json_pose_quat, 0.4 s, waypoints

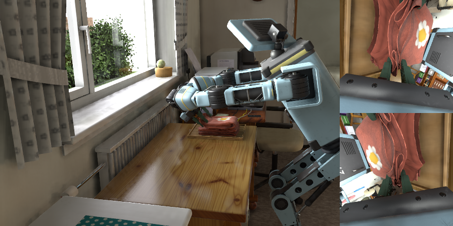R 509 -95 71, -73 14 -67, 68 -1 -74, 21. L 513 35 72, -72 -13 -68, -68 1 73, 22. Base. Camera 250 1783 586, 24 -94 -25, -97 -24 -5
{"right": {"position": [0.509, -0.095, 0.071], "rotation": [0.328, -0.668, -0.624, 0.238], "gripper": 0.021}, "left": {"position": [0.513, 0.035, 0.072], "rotation": [0.324, 0.661, -0.634, -0.237], "gripper": 0.022}, "base": [0.000, 0.000, 0.000]}

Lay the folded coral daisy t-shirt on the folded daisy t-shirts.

{"right": {"position": [0.503, -0.095, 0.078], "rotation": [0.327, -0.669, -0.624, 0.236], "gripper": 0.034}, "left": {"position": [0.507, 0.035, 0.080], "rotation": [0.326, 0.660, -0.636, -0.233], "gripper": 0.034}}
